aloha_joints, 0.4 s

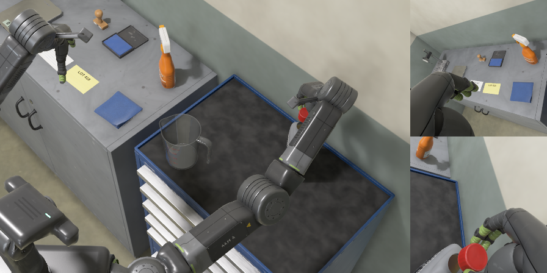R joints 92 53 -26 33 56 -94 -41, 520 -622 272, 0 0 -100, 98 20 0, 31, tips 15 22 124, 24 69 126, 6 68 125, -10 43 56, -22 42 51. L joints 115 -2 -48 56 53 -115 44, 505 -5 480, 0 0 -100, -100 0 0, 96, tips 15 12 123, 21 -106 124, 4 -106 125, -13 -107 122, -28 -104 102. Torso joints 383. Camera -429 -344 1480, 58 0 -81, 1 -100 1
[2.008, -0.035, -0.834, 0.969, 0.921, -2.013, 0.774, 1.00, 0.015, 0.012, 0.123, 0.021, -0.106, 0.124, 0.004, -0.106, 0.125, -0.013, -0.107, 0.122, -0.028, -0.104, 0.102, 1.606, 0.932, -0.461, 0.579, 0.986, -1.642, -0.719, 0.33, 0.015, 0.022, 0.124, 0.024, 0.069, 0.126, 0.006, 0.068, 0.125, -0.010, 0.043, 0.056, -0.022, 0.042, 0.051, 0.383]

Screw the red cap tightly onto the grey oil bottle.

[2.008, -0.035, -0.834, 0.969, 0.921, -2.013, 0.774, 1.00, 0.015, 0.012, 0.123, 0.021, -0.106, 0.124, 0.004, -0.106, 0.125, -0.013, -0.107, 0.122, -0.028, -0.104, 0.102, 1.475, 0.968, -0.415, 0.681, 1.037, -1.622, -0.685, 0.17, 0.016, 0.045, 0.118, 0.022, 0.057, 0.122, 0.006, 0.058, 0.121, -0.011, 0.042, 0.056, -0.021, 0.041, 0.051, 0.383]
